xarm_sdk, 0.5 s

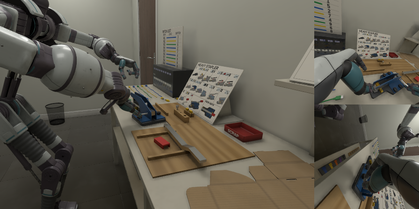R 567 -245 63, 66 25 -71, -35 94 1, 2, tips 22 43 153, 24 74 155, 9 56 78. L 545 83 191, 11 -69 -71, -99 -16 0, 34, tips 21 -20 153, 21 -95 154, 9 -55 93. Camera 534 -1143 385, 14 95 -30, 99 -14 0
right.set_servo_cartesian([566.6, -245.5, 62.8, 179.3, 45.1, -160.3])
right.set_gripper_position(12)
right.move_thumb(21.9, 43.2, 153.3)
right.move_index(24.0, 74.2, 155.0)
right.move_middle(8.5, 56.3, 78.3)
left.set_servo_cartesian([545.3, 82.7, 191.0, 179.9, -44.7, -80.5])
left.set_gripper_position(245)
left.move_thumb(21.1, -20.3, 153.3)
left.move_index(21.4, -95.3, 154.5)
left.move_middle(8.7, -54.6, 93.1)

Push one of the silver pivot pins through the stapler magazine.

right.set_servo_cartesian([569.7, -245.5, 62.3, 179.1, 45.9, -159.3])
right.set_gripper_position(0)
right.move_thumb(22.5, 51.4, 151.2)
right.move_index(25.1, 66.3, 152.8)
right.move_middle(8.5, 56.3, 78.2)
left.set_servo_cartesian([545.3, 82.5, 190.9, 179.9, -44.7, -80.5])
left.set_gripper_position(247)
left.move_thumb(21.2, -20.0, 153.3)
left.move_index(20.8, -95.8, 154.4)
left.move_middle(8.6, -54.5, 93.1)
